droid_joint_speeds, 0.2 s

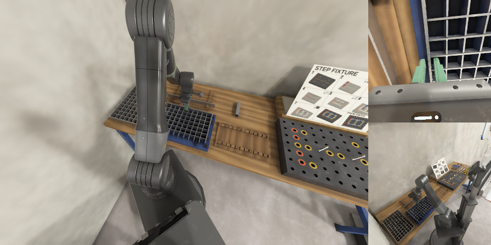R joints 41 44 93 0 43 100, 376 -359 31, -1 0 -100, -64 76 0, 16. Torso joints 480. Base. Head -32 54. Camera -107 -40 659, 50 -30 -81, -52 -85 0

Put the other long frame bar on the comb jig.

[0.01, -0.14, -0.10, 0.00, 0.24, -0.01, 0.85, -0.001, 0.000, 0.000, 0.00, 0.00, 0.00]
